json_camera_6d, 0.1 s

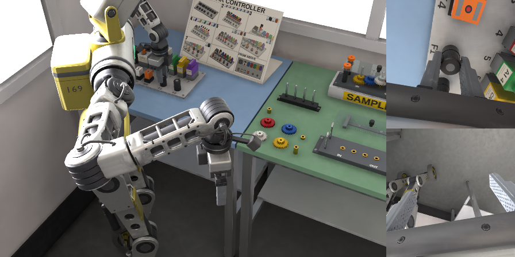R 58 127 1177, 4 75 67, 11 66 -74, 110. L -126 -210 2024, 4 74 67, 47 -60 65, 27. Base. Camera 1232, -4 -75 -67
{"right": {"position": [0.058, 0.127, 1.177], "rotation": [0.993, -0.105, 0.058, 0.113, 0.658, -0.745], "gripper": 0.110}, "left": {"position": [-0.126, -0.210, 2.024], "rotation": [-0.883, -0.288, 0.371, 0.468, -0.603, 0.646], "gripper": 0.027}, "base": [0.000, 0.000, 0.000]}

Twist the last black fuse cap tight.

{"right": {"position": [0.058, 0.127, 1.177], "rotation": [0.993, -0.105, 0.058, 0.113, 0.658, -0.744], "gripper": 0.110}, "left": {"position": [-0.126, -0.210, 2.023], "rotation": [-0.875, -0.299, 0.382, 0.484, -0.598, 0.640], "gripper": 0.042}, "base": [0.000, 0.000, 0.000]}
